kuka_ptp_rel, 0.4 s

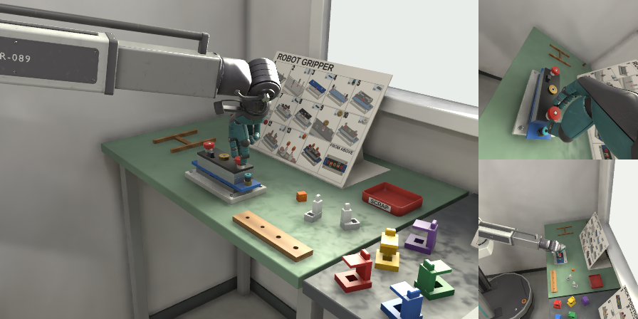R joints 36 80 168 37 -80 -94, 623 -283 100, 0 -2 -100, 63 78 -1, 32, tips 15 24 122, 24 71 123, 6 71 123, -8 31 78, -18 32 70. Torso joints 708. Base. Camera -257 -904 529, 76 54 -38, 58 -82 0

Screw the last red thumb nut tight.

PTP_REL {A1 -4.13, A2 0.85, A3 77.0, A4 -11.75, A5 -24.70, A6 -37.52}
GRIP(32.0)
